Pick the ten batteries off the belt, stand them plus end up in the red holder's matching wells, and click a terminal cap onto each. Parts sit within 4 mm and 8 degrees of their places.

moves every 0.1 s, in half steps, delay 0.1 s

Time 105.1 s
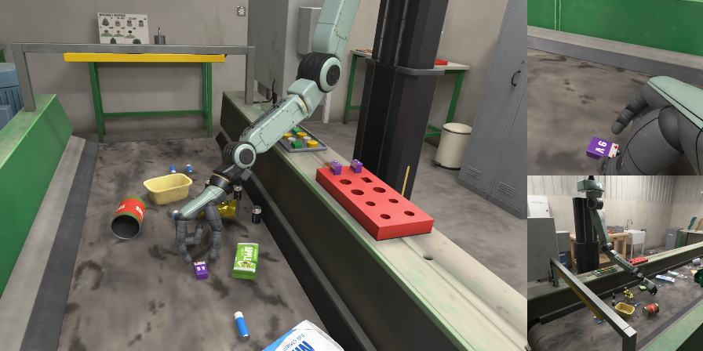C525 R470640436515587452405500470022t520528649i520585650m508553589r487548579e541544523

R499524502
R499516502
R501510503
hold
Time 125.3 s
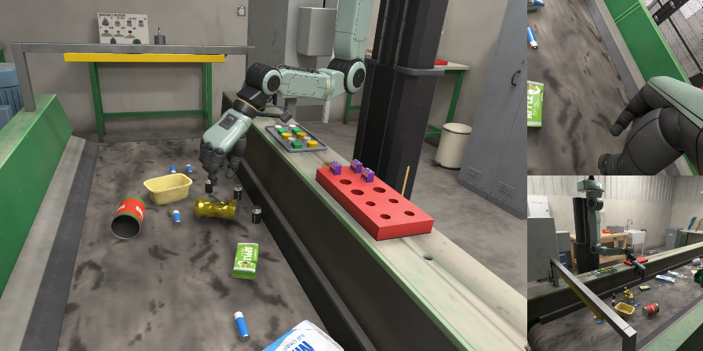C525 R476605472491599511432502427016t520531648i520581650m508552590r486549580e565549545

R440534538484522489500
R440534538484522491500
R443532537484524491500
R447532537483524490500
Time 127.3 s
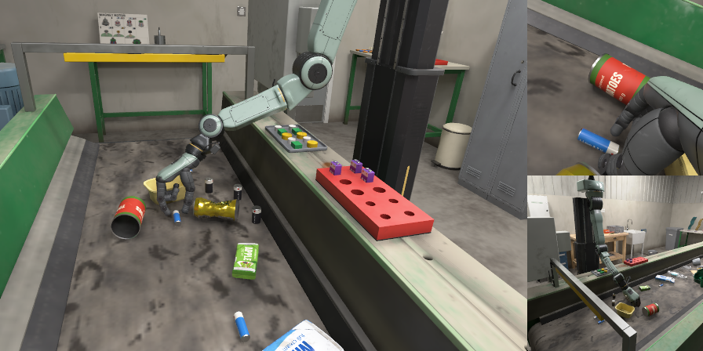C525 R444643495509596472405501470016t520531648i520581650m508552590r486549580e539546539

R500508500
hold
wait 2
Rt500503500i501496500
Rt500504500i501494500
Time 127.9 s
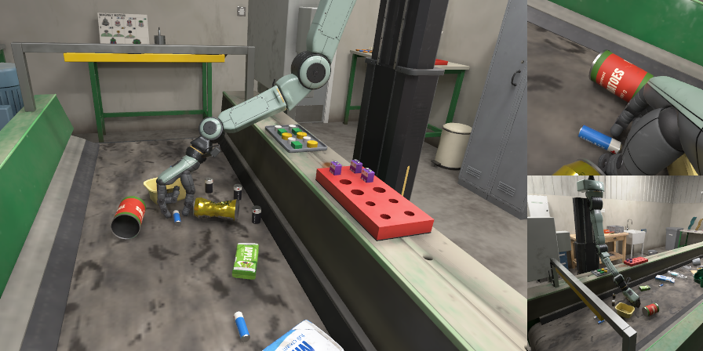C525 R444644495509596472405500470016t520531648i520581650m508552590r486549580e538546539

Rt500504500i501494500
Rt500504500i500494500
Rt500503500i500496500
Rt500503500
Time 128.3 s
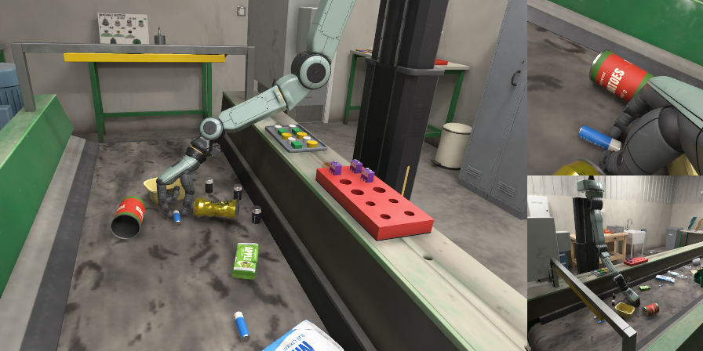C525 R444644495509596472405500470007t520536648i521574650m508552590r486549580e538546539

Rt500503500
Ri501495499m500500499
Rt501508498i502489497m500500497r500500497
Rt501511497i502486496m500500496r500500496
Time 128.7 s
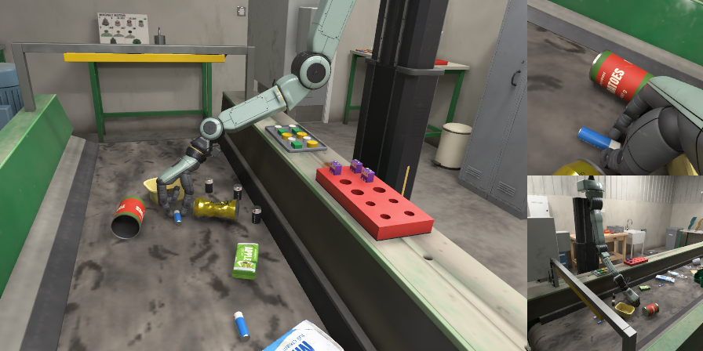C525 R444644495509596472405500470004t520538649i521571650m508552589r486549580e538546539

Rt500509497i501491497m500500496
Rt500508498i501492498m500500496r500500497
Rt501506498i501494498m500500496r500500497
Rt501506499i501495499m500500496r500500497
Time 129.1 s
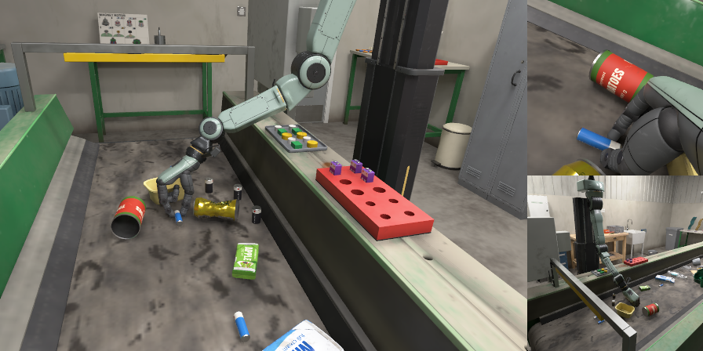C525 R444644495509596472405500470004t519538648i521570650m508553584r486549575e538546539

Rt501504499i501496499m500500496r500501497
Ri500497499
Rt500503499i500498499m501500500
R500498500t500502500m500500503r500500502
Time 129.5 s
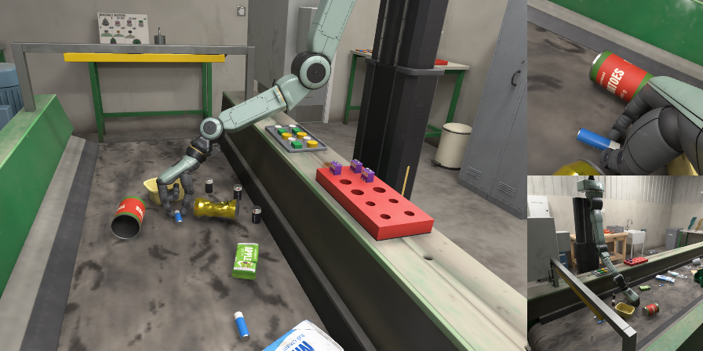C525 R444644495509596472405500470004t520538649i521570650m508553580r486550571e538546539

R500494500m500500504r500500503
R498488499t501505499i501496499
R500480500m500500501
R500474500t501504499m500500499r500500499
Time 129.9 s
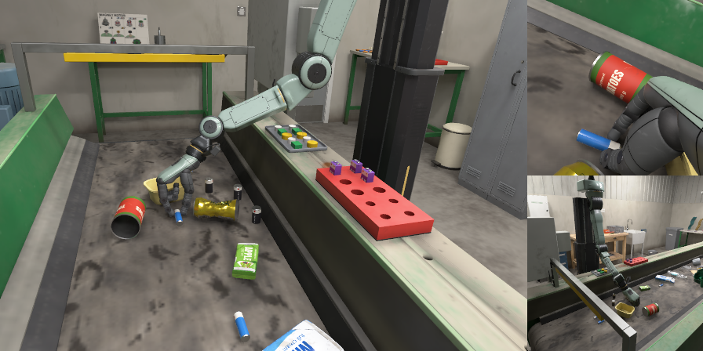C525 R444642495509596472405500470004t520538649i522570650m508553584r486550574e540546540

R502470501i500497499
R500468500
R499468497t500501500i499500500m500500501r500500501
R502468497500498500500t499500501i499504501m500501505r500499506
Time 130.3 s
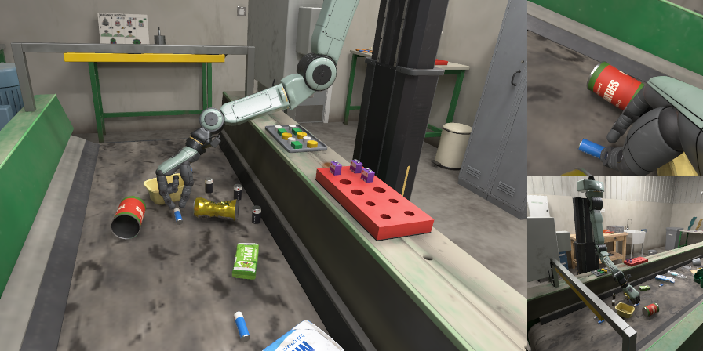C525 R444635495509596472405500470000t520541648i522568649m508553583r486550573e544547540

R504466493502496501500r500499506
R508464486503494504500m500500503
R516464475505490507500m500500502
R526464462509484509500r500500501
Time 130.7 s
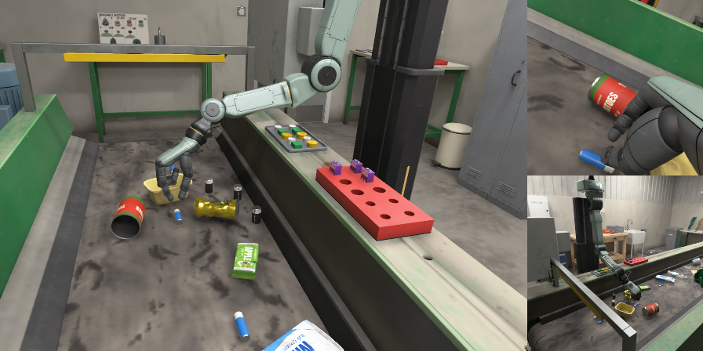C525 R445628492508596474406498467002t519541649i521571650m508553587r486549579e549548541

R531460453511480513500m500500502
R538460448510478515500
R544462446510476515500
R545466447512476516500
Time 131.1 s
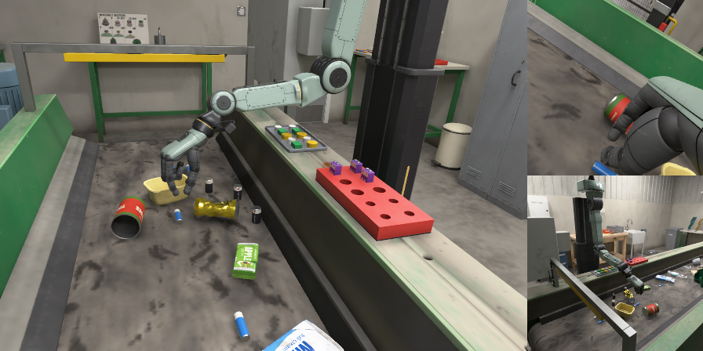C525 R454618481499599485414491450002t519541649i521571650m508553590r486549580e556549541

R547468448511476518500
R550468448509476517500
R550470448510474515500
R552470449512474516500
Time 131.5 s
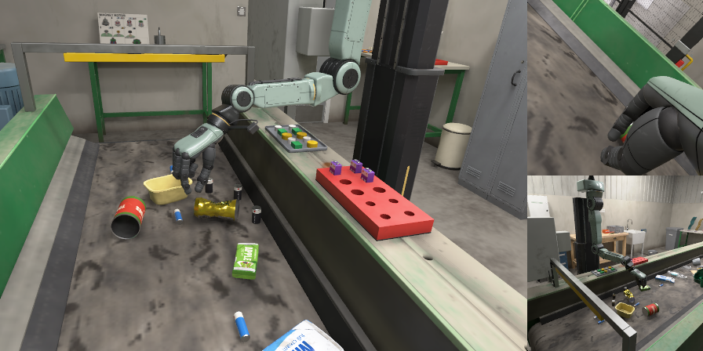C525 R464610469488599493427486434002t519541649i521571650m508553590r486549580e563549544

R555472451509476517500
R557470452509476517500
R559470453509474517500
R560472454506474517500
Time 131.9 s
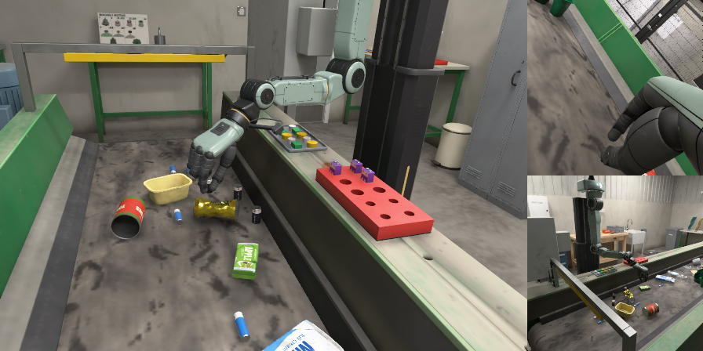C525 R475604460477597497441483421002t519541649i521571650m508553590r486549580e567549547

R562472454506476517500
R562470454506476517500
R559468455506476517500
R560470458506474517500
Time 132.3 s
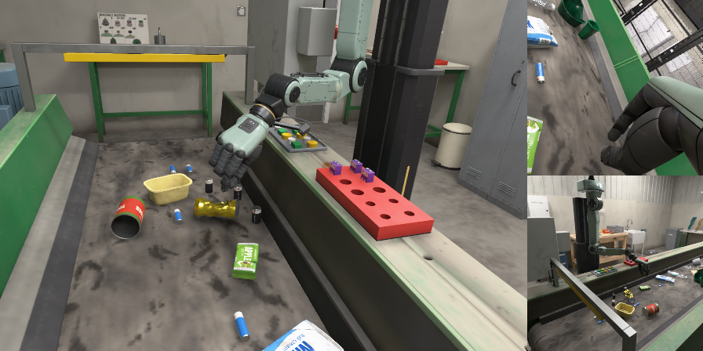C525 R490596448461592497462481410002t519541649i521571650m508553590r486549580e569549550

R560472458506474517500
R559470460505476519500
R562468459505476519500
R562470459504476518500
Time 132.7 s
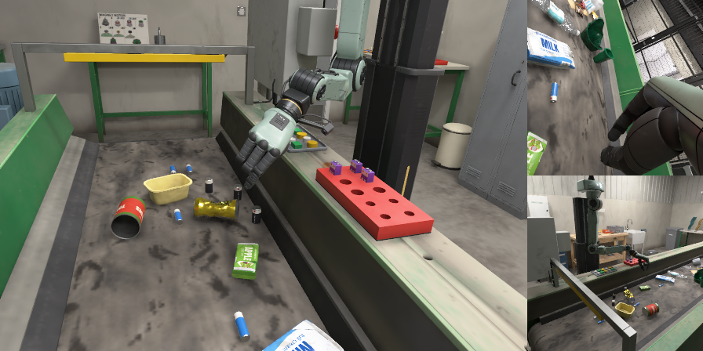C525 R501590440450586494480481404002t519541649i521571650m508553590r486549580e568549553

R562468459503476520500
R562470459503476520500
R563472457503476520500
R566472459502476522500
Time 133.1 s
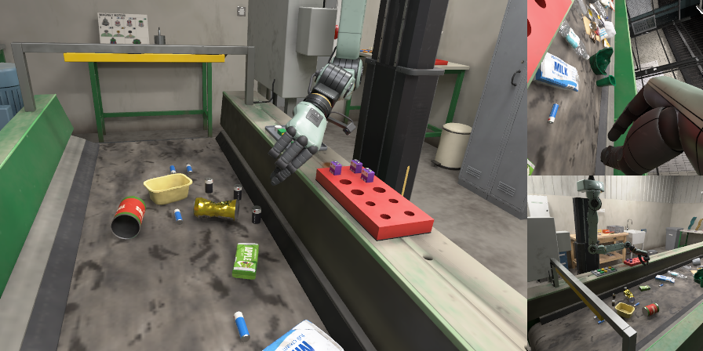C525 R517582430437576485503483402002t519541649i521571650m508553590r486549580e566549552

R570470461502476522500
R572470462500478521500
R573472463500478521500
R575474464501478523500
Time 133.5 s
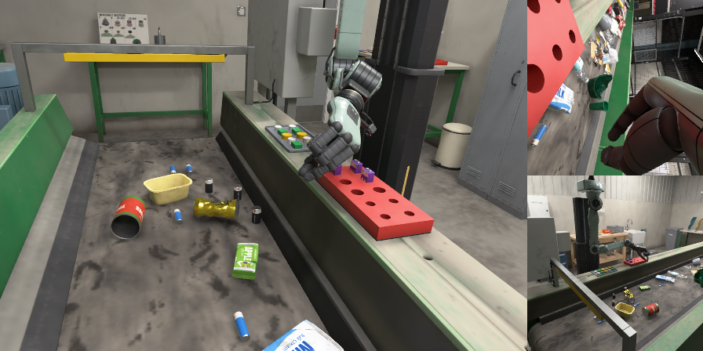C525 R531575422429566475521485403002t519541649i521571650m508553590r486549580e565549550

R575476464499478522500
R574480466500478521500
R574484466502478522500
R573488468500480521500
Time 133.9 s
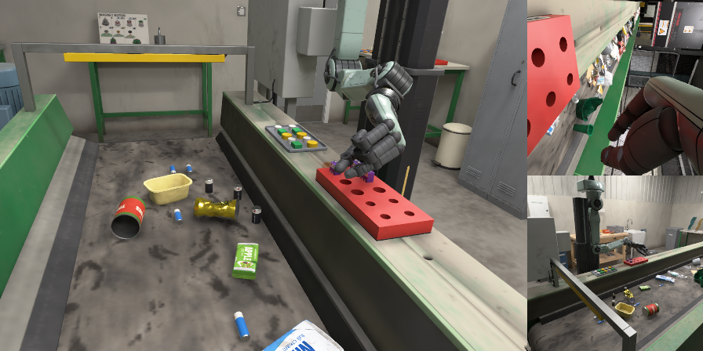C525 R549569412423551461541492409002t519541649i521571650m508553590r486549580e565549545

R568494472499484518500
R556502481499486513500
R539510487500490509500
R524518495502494505500
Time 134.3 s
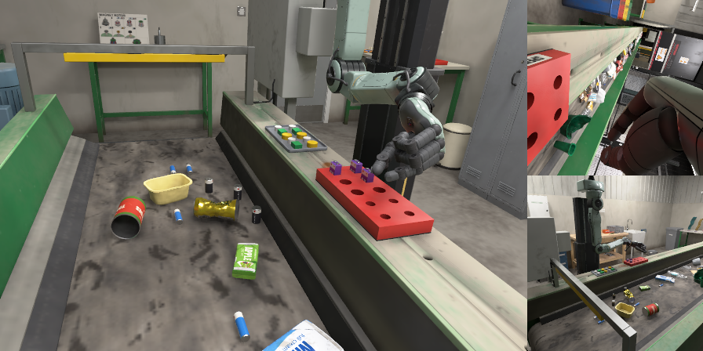C525 R562569407422542453550497414002t519541649i521571650m508553590r486549580e566549541

R511524497501496503500
R504526500
R501526503
R501522503
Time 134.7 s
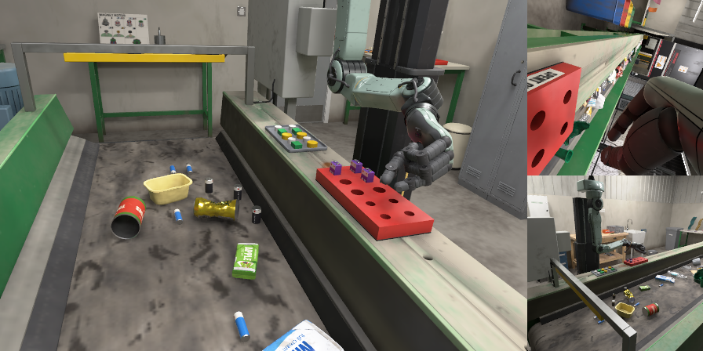C525 R564574407422541452552498414002t519541649i521571650m508553590r486549580e566549542

R499514502
R500508500
hold
hold
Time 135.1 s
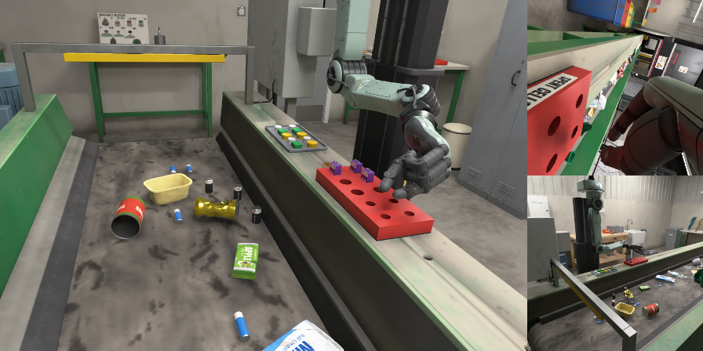C525 R564577407422541452552498414002t519541649i521571650m508553590r486549580e566549542

hold
R492498502501500498500t500499500i500502500
R485498506500504496500i500501500
R475498509500508491500t500498500i500502500
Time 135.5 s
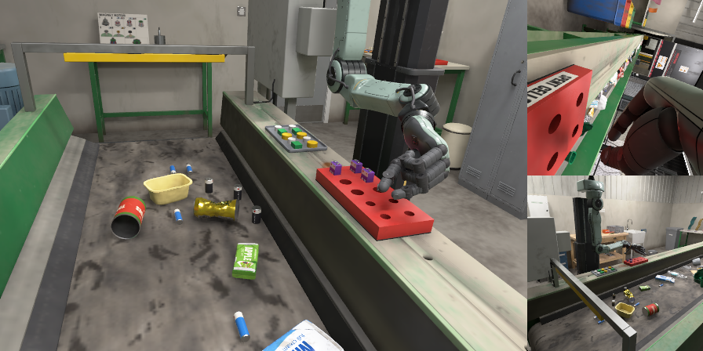C525 R562576407422542453551497414004t519540649i521573650m508553590r486549580e566549542

R464498512502510488500t500499500i500501500
R454502518503514483500t500497500i499503500
R446508523503516479500t500499500i499501500
R441512527504518477500t500497500i499503500
